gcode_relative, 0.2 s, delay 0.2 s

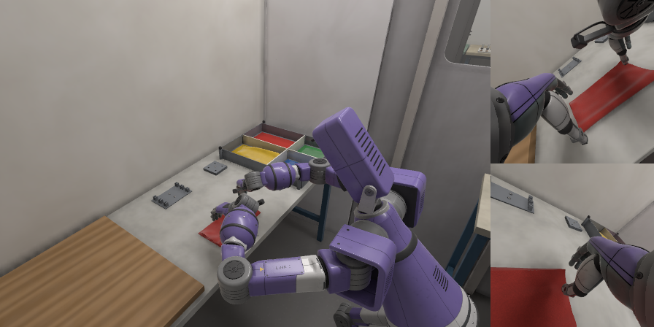R 692 -97 862, 11 -9 -99, 82 -56 14, 42, tips 15 18 124, 21 74 125, 4 75 125, -13 76 122. L 597 121 912, 15 -2 -99, -98 15 -15, 90, tips 15 5 124, 21 -99 125, 4 -99 126, -13 -99 122. Base. Camera -38 793 1760, 53 -67 -52, -79 -61 -2

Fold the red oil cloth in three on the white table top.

T1 G91 G1 X5.7 Y-2.3 Z-5.4 A-0.4 B-1.3 C-6.4 S15.6
T1 M100 (thumb) 0.0 5.9 0.1
T1 M100 (index) 0.0 -4.9 0.0
T1 M100 (middle) 0.0 -1.1 0.1
T1 M100 (ring) 0.0 -2.6 0.0
T2 G91 G1 X0.0 Y0.0 Z0.0 A0.0 B0.0 C0.0 S89.1
